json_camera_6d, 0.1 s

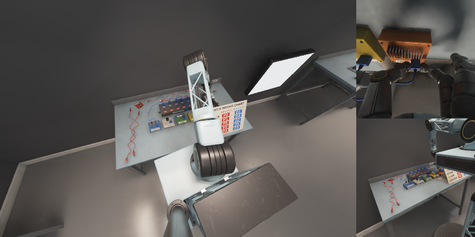R 314 -89 1197, 20 91 37, 95 -27 16, 20, tips 0 -23 175, 30 94 177, 0 20 178, -30 94 176. Camera 1889, 0 -53 -85
{"arm": {"position": [0.314, -0.089, 1.197], "rotation": [-0.245, -0.323, 0.914, 0.949, -0.274, 0.157], "gripper": 0.020, "thumb": [0.000, -0.023, 0.175], "index": [0.030, 0.094, 0.177], "middle": [0.000, 0.020, 0.178], "ring": [-0.030, 0.094, 0.176]}}

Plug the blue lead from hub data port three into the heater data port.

{"arm": {"position": [0.314, -0.087, 1.200], "rotation": [-0.245, -0.324, 0.914, 0.949, -0.274, 0.157], "gripper": 0.005, "thumb": [0.000, -0.012, 0.171], "index": [0.030, 0.093, 0.177], "middle": [0.000, 0.003, 0.171], "ring": [-0.030, 0.094, 0.176]}}
